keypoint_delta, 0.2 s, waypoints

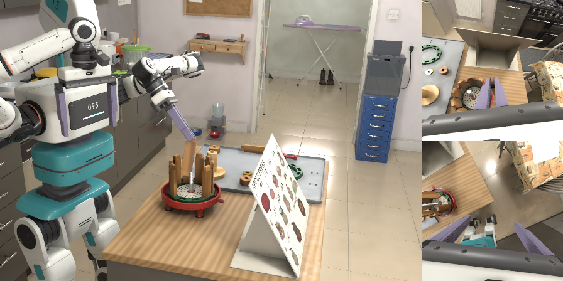R -323 419 1199, 0 100 0, -77 0 -63, 128. L -56 513 1392, 58 77 -26, -12 -23 -97, 11. Base. Camera 1679, 1 35 94, 100 -2 0

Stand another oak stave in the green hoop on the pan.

R500500500500500500500500500 L465539481508495508513485486 B500500500
